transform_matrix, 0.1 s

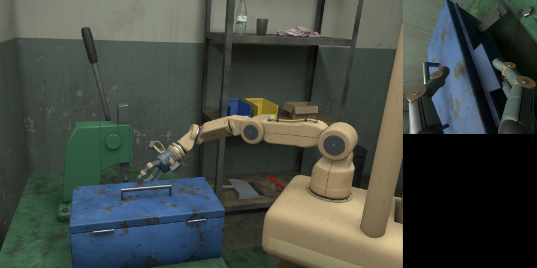R 579 152 163, 37 76 -53, 28 -64 -72, 61, tips 0 -37 122, 10 38 123, -10 38 124. Camera -46 960 645, 45 -84 -30, -87 -48 5
matrix: 0.888 0.278 0.367 0.579 -0.117 -0.636 0.763 0.152 0.446 -0.720 -0.532 0.163; gripper: 0.061; thumb: 0.000 -0.037 0.122; index: 0.010 0.038 0.123; middle: -0.010 0.038 0.124

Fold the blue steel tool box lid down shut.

matrix: 0.887 0.272 0.374 0.579 -0.124 -0.639 0.759 0.154 0.445 -0.719 -0.533 0.158; gripper: 0.058; index: 0.010 0.034 0.123; middle: -0.010 0.035 0.124
